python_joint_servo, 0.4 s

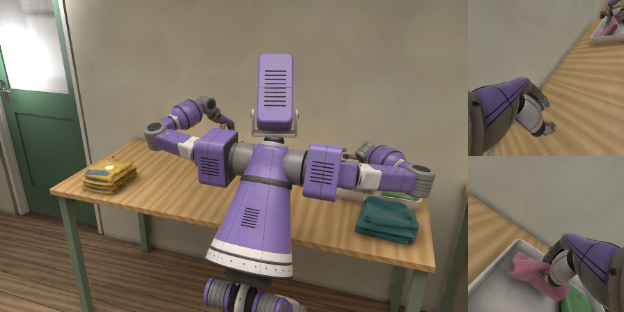R joints 99 67 -74 113 39 -57 59, 589 -270 90, 23 0 -97, 97 0 23, 6, tips 14 39 123, 22 60 125, 4 61 125, -12 56 122. L joints 124 82 -78 106 95 -67 -1, 504 350 202, 0 0 -100, -90 43 0, 34, tips 15 -22 125, 21 -71 125, 4 -71 125, -13 -72 122. Torso joints 353. Base. Camera -1116 -365 879, 85 36 -39, 38 -92 -1
right.servo_j([1.733, 1.166, -1.294, 1.975, 0.679, -0.990, 1.025])
right.gripper.move(0.006)
right.move_thumb(0.014, 0.039, 0.123)
right.move_index(0.022, 0.060, 0.125)
right.move_middle(0.004, 0.061, 0.125)
right.move_ring(-0.012, 0.056, 0.122)
left.servo_j([2.166, 1.430, -1.356, 1.850, 1.655, -1.171, -0.012])
left.gripper.move(0.034)
left.move_thumb(0.015, -0.022, 0.125)
left.move_index(0.021, -0.071, 0.125)
left.move_middle(0.004, -0.071, 0.125)
left.move_ring(-0.013, -0.072, 0.122)
torso.move(0.353)
base.move(0.000, 0.000, 0.000)

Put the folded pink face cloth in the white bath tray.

right.servo_j([1.722, 1.168, -1.306, 1.976, 0.746, -1.020, 0.993])
right.gripper.move(0.000)
right.move_thumb(0.017, 0.054, 0.117)
right.move_index(0.021, 0.050, 0.121)
right.move_middle(0.004, 0.054, 0.122)
right.move_ring(-0.012, 0.055, 0.122)
